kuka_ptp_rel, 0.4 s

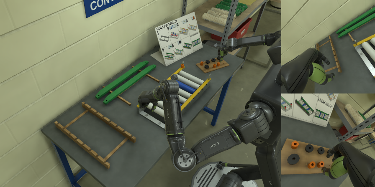R joints 93 75 -116 91 -130 57 -95, 483 -539 75, 0 0 -100, 64 -76 0, 19, tips 15 23 124, 15 70 125, 6 43 74, -10 40 66, -21 39 59. L joints 51 57 -23 115 54 -101 40, 482 338 272, 0 0 -100, -99 -17 0, 17, tips 15 -24 125, 15 -69 126, 6 -43 74, -10 -40 66, -21 -39 60. Torso joints 472. Base. Camera -1 986 1156, 45 -55 -70, -77 -63 0

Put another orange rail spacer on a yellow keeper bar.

R: PTP_REL {A1 -0.69, A2 0.30, A3 -0.26, A4 -0.41, A5 -0.41, A6 -1.11, A7 0.20}
R: GRIP(19.1)
L: PTP_REL {A1 0.00, A2 0.03, A3 0.03, A4 0.12, A5 0.03, A6 -0.06, A7 0.07}
L: GRIP(17.2)
